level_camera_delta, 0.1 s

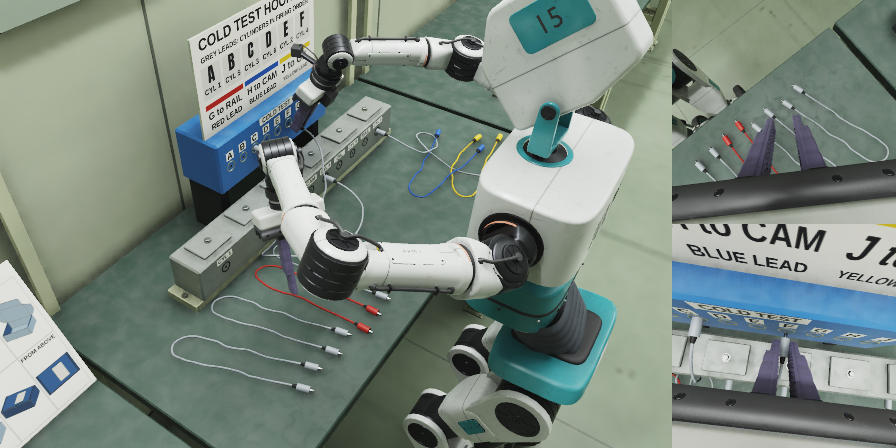R -81 880 1319, -37 90 25, 56 0 83, 13. L -52 903 806, 16 93 -34, -90 0 -43, 27. Base. Camera 1103, 1 68 73, 100 -1 0

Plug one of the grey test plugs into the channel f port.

R497500502500500500487 L500500500 B500500500
